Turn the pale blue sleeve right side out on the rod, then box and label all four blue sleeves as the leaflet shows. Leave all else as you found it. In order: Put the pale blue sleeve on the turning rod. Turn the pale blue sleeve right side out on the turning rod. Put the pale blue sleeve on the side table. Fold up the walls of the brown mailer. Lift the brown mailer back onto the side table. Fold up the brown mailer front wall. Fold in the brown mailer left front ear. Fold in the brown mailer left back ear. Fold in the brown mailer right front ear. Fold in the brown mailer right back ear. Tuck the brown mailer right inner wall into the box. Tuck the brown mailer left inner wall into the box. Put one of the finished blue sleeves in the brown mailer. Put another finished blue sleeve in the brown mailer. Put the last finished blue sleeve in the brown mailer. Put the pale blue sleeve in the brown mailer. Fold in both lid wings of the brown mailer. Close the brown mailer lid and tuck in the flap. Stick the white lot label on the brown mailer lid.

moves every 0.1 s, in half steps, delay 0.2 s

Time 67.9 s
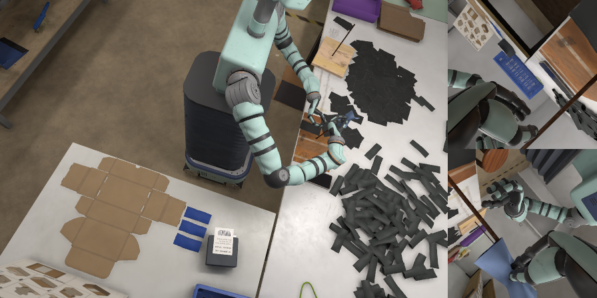C565 R653753407579500561439499579000t512531606i518541605m504540606e568733335 L643780418566515426575497566018t513476604i518446606m504446605e603770532

R492512498
R492512498
R492510500
R492510500
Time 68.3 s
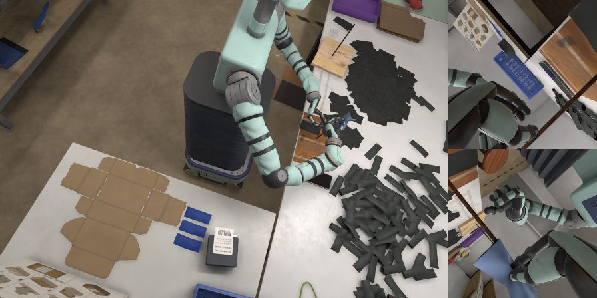C565 R652756407579500561439499579000t512531606i518541605m504540606e566735335 L643780418566515426575497566018t513476604i518446606m504446605e603770532

R492512500
R492510498
R494504499
hold
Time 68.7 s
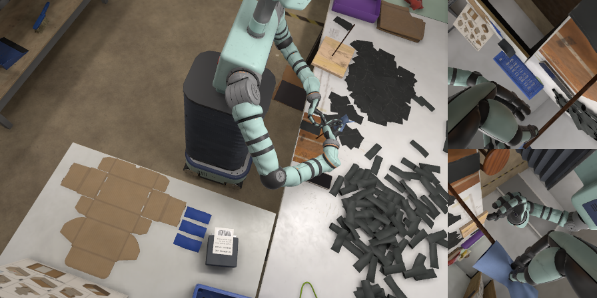C565 R651759406580500561439499580000t512531606i518541605m504540606e565736335 L643780418566515426575497566018t513476604i518446606m504446605e603770532

hold
R498504502
R497510503e503500503
R495512503
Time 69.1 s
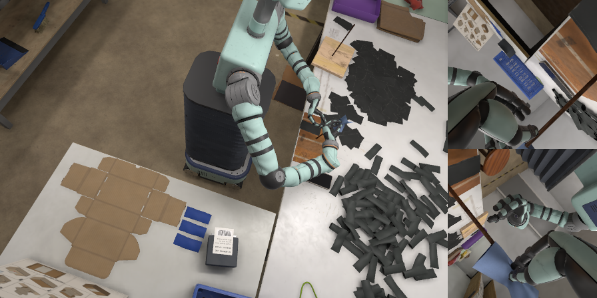C565 R651760406579500561439499579000t512531606i518541605m504540606e565736335 L643780418566515426575497566018t513476604i518446606m504446605e603769532

R495510503
R495514503
R496516501
R496518501
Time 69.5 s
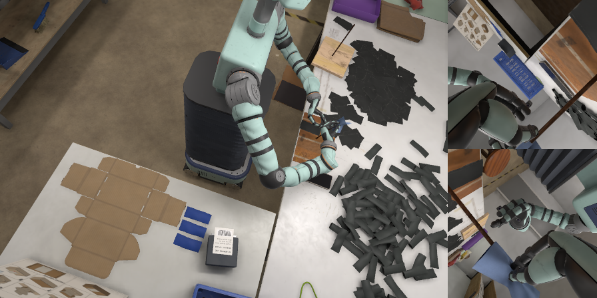C565 R650764407579500561439499579000t512531606i518541605m504540606e565737336 L643780418566515426575497566018t513476604i518446606m504446605e603769532

R495518503
R497518505
R497516505
R497508503
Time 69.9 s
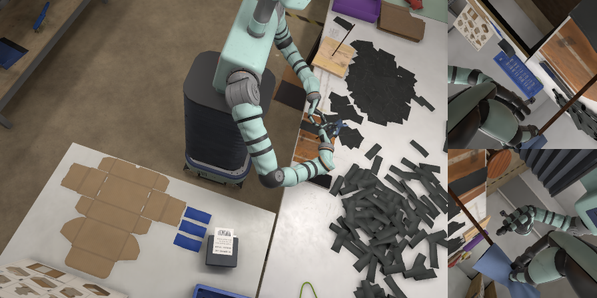C565 R650768407579500561439499579000t512531606i518541605m504540606e565740337 L643780418566515426575497566018t513476604i518446606m504446605e603769532

R498500502
hold
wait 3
R499500504495500495500
R499504506490500492500
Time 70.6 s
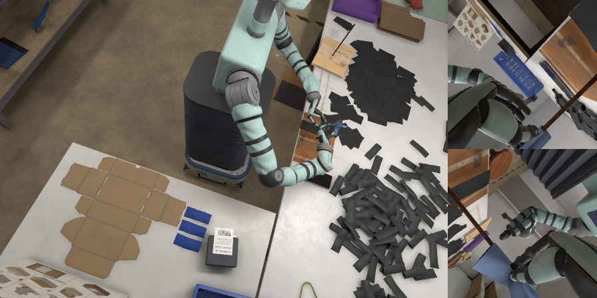C565 R649770407579500561439499579000t512531606i518541605m504540606e565741337 L643780418566515426575497566018t513476604i518446606m504446605e603769532

R498506508488500491500
R498508508490500492500
R498510508493500494500
R500510508
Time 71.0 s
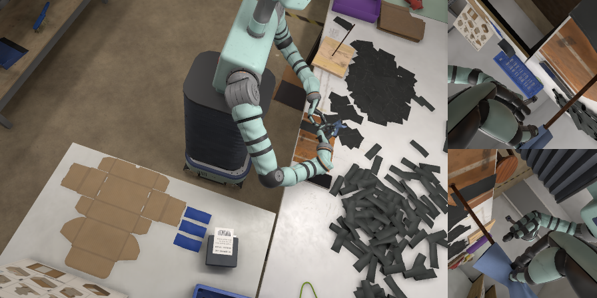C565 R649771408580499561440508579000t512531606i518541605m504540606e565740337 L643780417566515426575497566018t513476604i518446606m504446605e603769532

R501510506498500500500
R501512506
R500512508
R501510506
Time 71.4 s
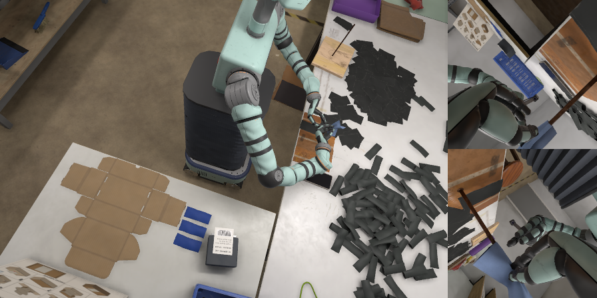C565 R649774408580499561440511579000t512531606i518541605m504540606e565742338 L643780418566515426575497566018t513476604i518446606m504446605e603769532

R501506506
hold
hold
hold
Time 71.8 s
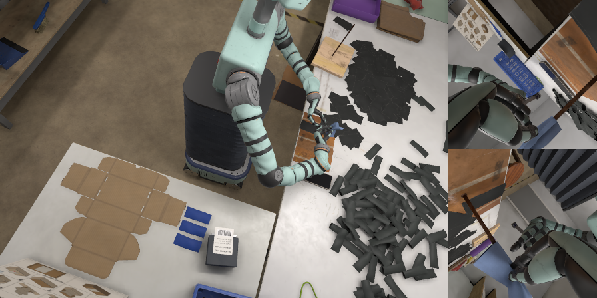C565 R649777408580499561440511579000t512531606i518541605m504540606e565743339 L643780417566515426575497566018t513476604i518446606m504446605e603769532

R501496504t501512497i499494498m500498499
R500496502t501509497i499497499m500500499
R500498502t501501498i499506500m500507499
R496498501t500505499i499503501m500503500
R487496493t501499499i499508500m500508500
R479492485t501499499i500504499m500504500
R475490482t501493499i500509499m500508500
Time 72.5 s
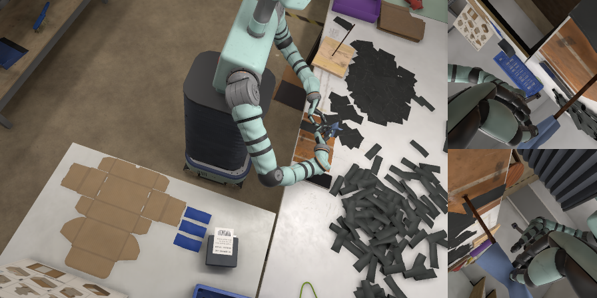C565 R648777408580499561440511579000t512533605i518545606m504544605e564742338 L643780418566515426575497566018t513476604i518446606m504446605e603769532

R474488480t500498500i500501500m500501500
R476488480t500494500i500505500m500505500
R477490483t500490500i500508500m500509500
R486494491t500487500i500512500m500513500
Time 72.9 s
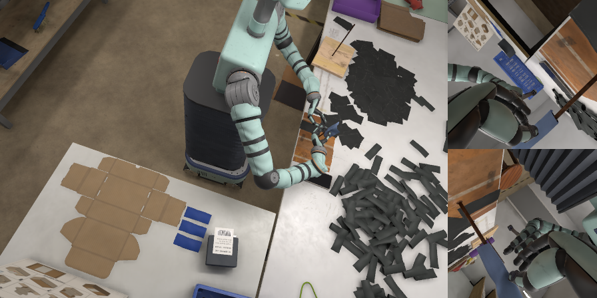C565 R643775404580500560440511579009t513529604i518551605m504550605e559740334 L643780418566515426575497566018t513476604i518446606m504446605e603769532

R494496499
R498496502
hold
hold
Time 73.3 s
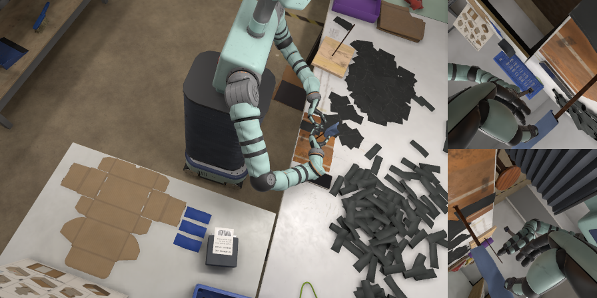C565 R641774402580500561440511579033t513517604i518562605m504563605e557739333 L643780418566515426575497566018t513476604i518446606m504446605e603769532

hold
R495452497t500495500i500505500m500505500 L500502502t500504500i500495500m500496500
R491410492t500497500i500503500m500502500 L503506503
R493412494501502506500t500493500i500507500m500507500
R496432501503504513500t500498500i500502500m500502500
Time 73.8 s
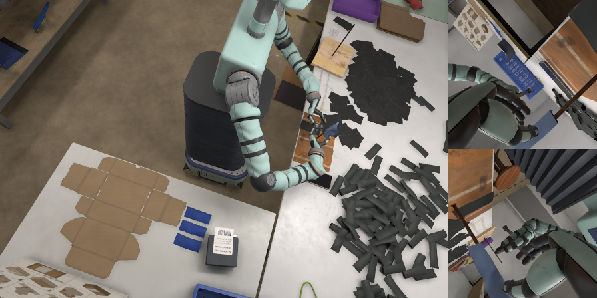C565 R641770401580500560440511579037t513514604i518564605m504565605e556737332 L644780418566515426575497566019t513477605i518445606m504445605e603770532

R501450506508508518500t500493500i500506500m500506500 Lt500501500m500499500
R505466507510510521500t500498500i500502500m500502500
R507474508509512524500t500493500i500507500m500507500
R508476510509512526500t500498500i500502500m500502500
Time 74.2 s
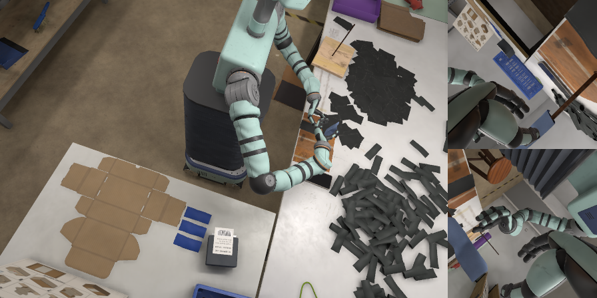C565 R640756401582505557442504582048t513509604i518570606m504570605e554728328 L644781418566515426575497566026t513480604i518441606m504442605e603770532

R508480512509512526500t500493500i500507500m500506500
R508484512511514527500t500497500i500502500m500502500
R508486512510514529500t500495500i500505500m500505500
R510486510510514529500
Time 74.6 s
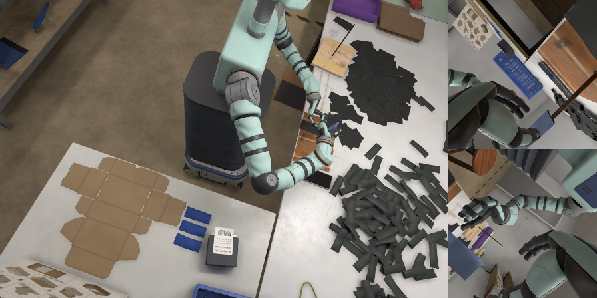C565 R642751403585520550453485587061t513502605i518577606m503576605e555724326 L644781418566515426575497566026t513480604i518441606m504441605e603770532

R510486512510514531500t500497500i500503500m500504500
R512488513510514531500t500497500i500502500m500503500
R512490511510514529500
R512490511510514529500t500498500i500502500m500502500
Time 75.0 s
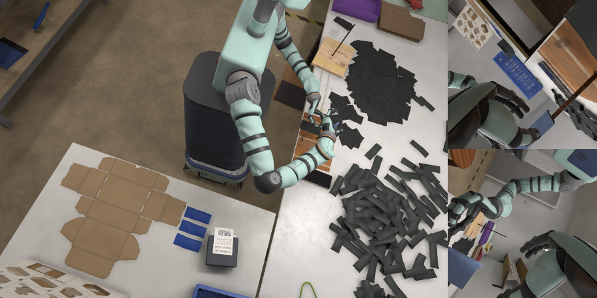C565 R645749405583536542468469589070t513498605i518581606m503581605e558720326 L644781418566515426575497566026t513480604i518441606m504441605e603770532

R512490511510514531500
R512490511510514531500t500499500i500502500m500502500
R512488511510514531500t500499500m500501500
R514488511510514531500t500498500i500501500m500502500
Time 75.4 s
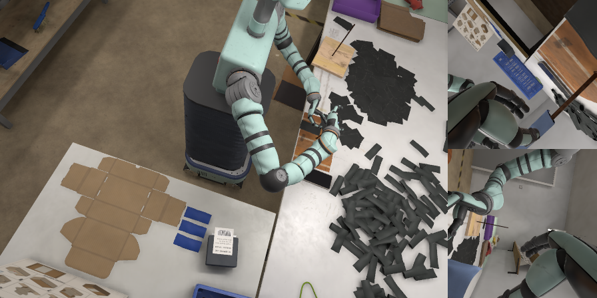C565 R648748407577551537486456589074t512496605i518583606m503583605e562714327 L644781418566515426575497566026t513480604i518441606m504441605e603770532

R514488511510514531500m500501500
R514488513510514531500i500501500m500502500
R514488513510514531500
R514490511510516531500t500499500i500501500m500502500
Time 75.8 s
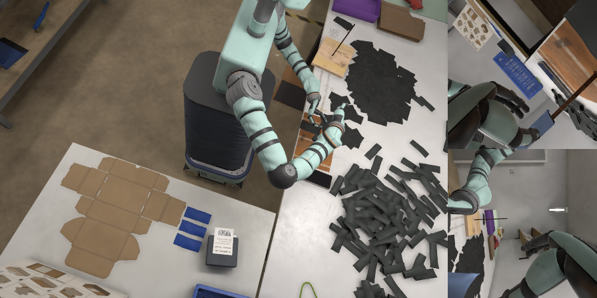C565 R651747409567566534507448585078t512494604i518585606m503584605e568707328 L644781418566515426575497566026t513480604i518441606m504441605e603770532

R514492511510516531500
R516492510510514531500t500498500i500502500
R516490510510514529500m500501500
R516488510510514531500t500498500m500502500
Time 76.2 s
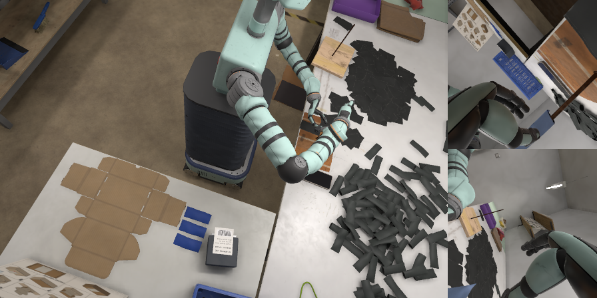C565 R654746411554578533530446579081t512493604i518586605m503586606e574698331 L644781418566515426575497566026t513480604i518441606m504441605e603770532

R516488510510514531500i500502499
R516490512508514530500t500498500i500503499m500502500
R514492511508514528500
R512494511509514526500
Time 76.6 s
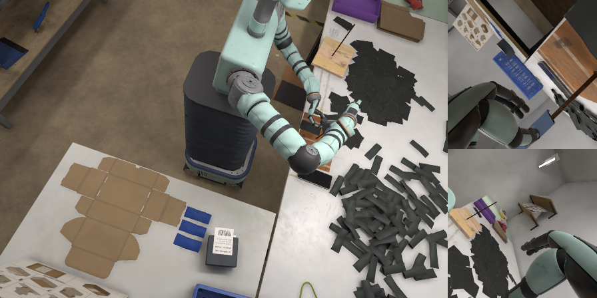C565 R657744413540585534547448571081t512492604i518585605m503588606e579691335 L644781418566515426575497566026t513480604i518441606m504441605e603770532

R509500508507512524500i500502499 L498498500
R507506508506508520500
R503512507503506513500
R499520506503504507500i500503499
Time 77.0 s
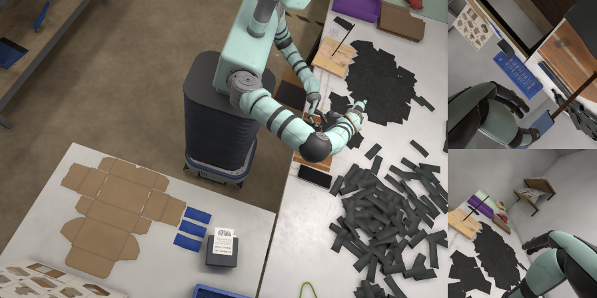C565 R660744415526589537564456563081t512490603i518587605m503589606e584683341 L644781418566515426575497566026t513480604i518441606m504441605e603770532

R495526503
R494526501
R496514501
hold
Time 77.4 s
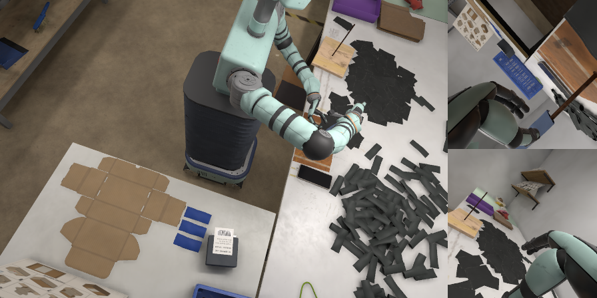C565 R660750416521590538569459560081t512490603i518587605m503589606e586686342 L644781418566515426575497566026t513480604i518441606m504441605e603770531

hold
hold
R499504506
R500510508
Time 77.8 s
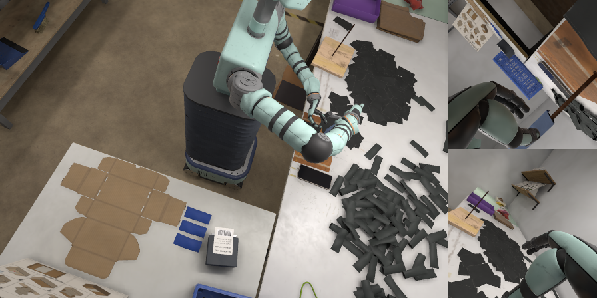C565 R660751416521590538569459560081t512490603i518588605m503589606e586687342 L644781418566515426575497566026t513480604i518441606m504441605e603770531

R502512509
R503512507
R501506504
hold
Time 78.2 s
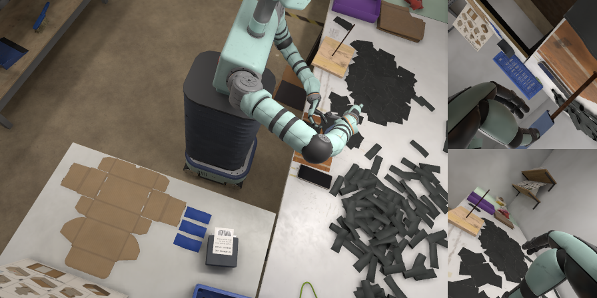C565 R661754417521590538569459560081t512490603i518588605m503589606e588690342 L644781418566515426575497566026t513480604i518441606m504441605e603770531

R498498502
hold
hold
R498500502
R500502502
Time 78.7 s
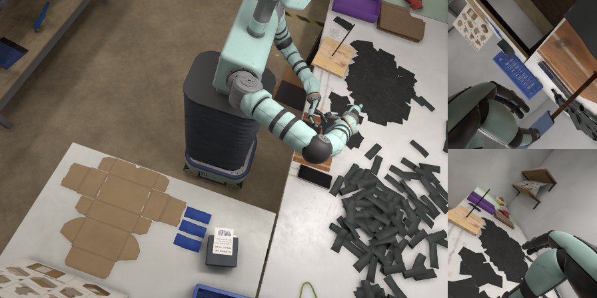C565 R661755418521590538569459560081t512490603i518588605m503589606e588691342 L644781418566515426575497566026t513480604i518441606m504441605e603770531

hold
R498500502
R498502502
R498502500
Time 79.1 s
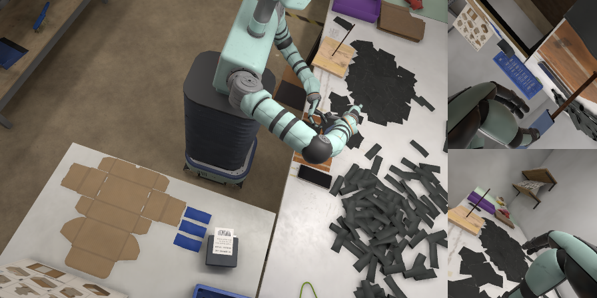C565 R661756418521590538569459560081t512490603i518588605m503589606e588692343 L644781418566515426575497566026t513480604i518441606m504441605e603770531

R498498502t501499500
R500496502
R500498500
R498498500
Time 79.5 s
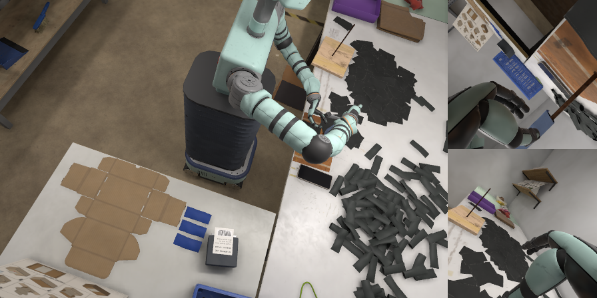C565 R661756418521590538569459560081t513490603i518588605m503589606e589691343 L644781418566515426575497566026t513480604i518441606m504441605e603770531

hold
hold
hold
hold
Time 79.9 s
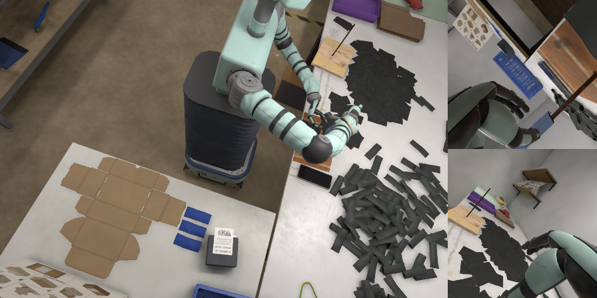C565 R661756418521590538569459560081t513490603i518588605m503589606e589692343 L644781418566515426575497566026t513480604i518441606m504441605e603770531

R498498498t499499500
hold
R498496498
hold
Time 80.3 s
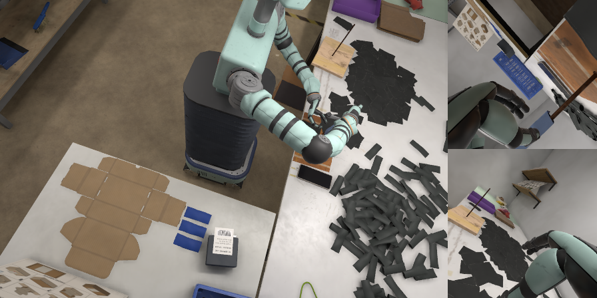C565 R661756418521590538569459560081t513490603i518588605m503589606e588692343 L644781418566515426575497566026t513480604i518441606m504441605e603770531

hold
R498498502
hold
hold
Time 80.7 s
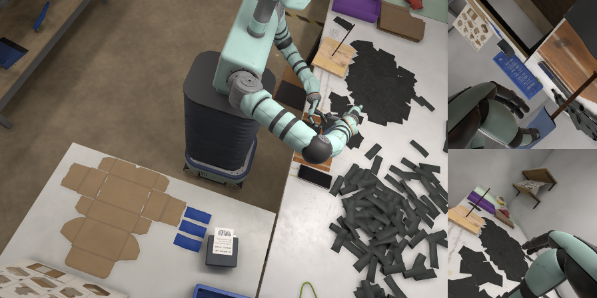C565 R661756417521590538569459560081t513489603i518588605m503589606e588691342 L644781418566515426575497566026t513480604i518441606m504441605e603770531

hold
R498500502
R498502500
R498502500
R498496502
hold
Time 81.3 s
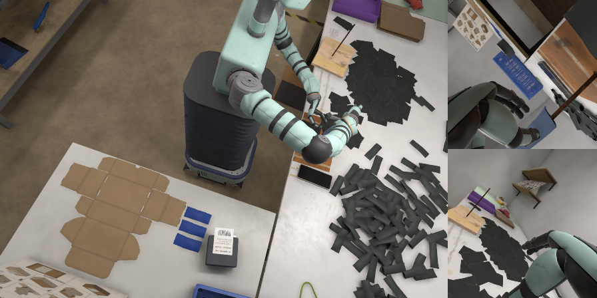C565 R661756417521590538569459560081t512490603i518588605m503589606e588691343 L644781418566515426575497566026t513480604i518441606m504441605e603770531

hold
R498498500
hold
Rt501500500
hold
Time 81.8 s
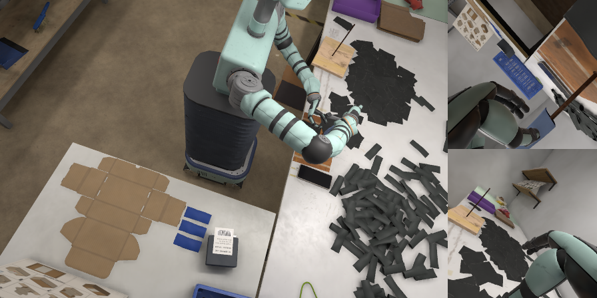C565 R661756417521590538569459560081t512489603i518588605m503589606e588691342 L644781418566515426575497566026t513480604i518441606m504441605e603770531

L500492498t500501500
R498500500 L506478491
L509466486m500499500
Rt500500499 L512470482
